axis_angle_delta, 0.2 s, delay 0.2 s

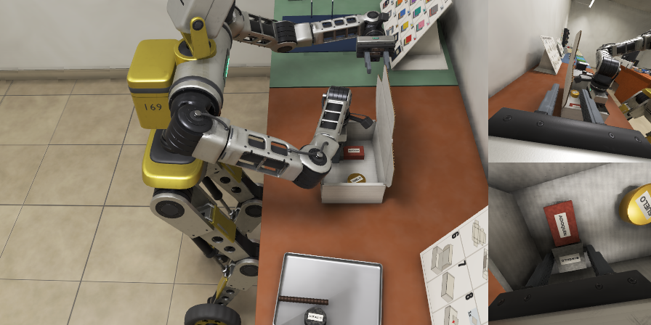R 398 67 21, 0 0 -100, 1 -100 0, 63. L 519 229 201, 1 -100 -9, -100 -1 -1, 40. Base. Camera 298 -1066 1221, -11 67 -74, 99 8 -7

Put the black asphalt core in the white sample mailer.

right position: 0.1 -0.1 1.0; gripper: 6.0
left position: 0.0 0.0 0.0
base: 0.0 0.0 0.0
